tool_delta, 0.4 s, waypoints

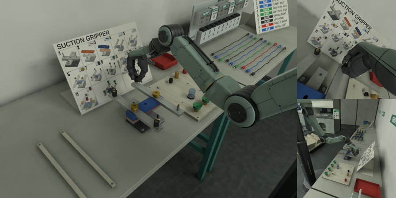R -16 548 834, -5 100 1, -71 -4 70, 9, tips 19 41 148, 31 68 150, 8 69 149, -14 51 68. Base. Camera 669, 4 62 78, 100 -6 0

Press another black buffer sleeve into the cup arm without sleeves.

R499499514500500500491t505526490i498486494m499489495r500500500 B500500500
